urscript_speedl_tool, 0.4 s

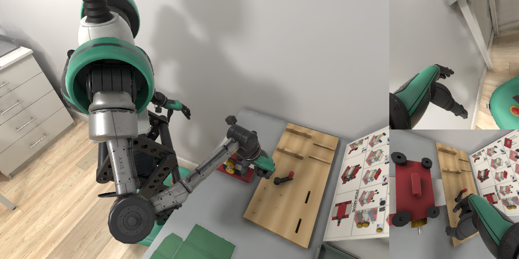R 124 706 454, -24 97 -9, 93 26 28, 26, tips 15 18 124, 15 75 126, 7 44 74, -10 40 66, -21 39 59. L -176 913 955, 0 100 0, -97 0 -24, 96, tips 15 12 123, 21 -106 124, 4 -106 125, -13 -107 122, -28 -104 102. Base. Camera 1579, -7 72 69, 100 9 0

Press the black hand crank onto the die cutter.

speedl(in_tool([-0.025, 0.112, -0.019, -0.55, -0.95, -1.13]), a=5) # right
rq_move(186) # right
set_thumb([0.000, 0.000, 0.000]) # right
set_index([0.000, 0.000, 0.000]) # right
set_middle([0.000, 0.000, 0.000]) # right
set_ring([0.000, 0.000, 0.000]) # right
set_little([0.000, 0.000, 0.000]) # right
speedl(in_tool([0.000, 0.000, 0.000, 0.00, 0.00, 0.00]), a=5) # left
rq_move(0) # left
set_thumb([0.000, 0.000, 0.000]) # left
set_index([0.000, 0.000, 0.000]) # left
set_middle([0.000, 0.000, 0.000]) # left
set_ring([0.000, 0.000, 0.000]) # left
set_little([0.000, 0.000, 0.000]) # left
set_base([0.000, 0.000, 0.000])
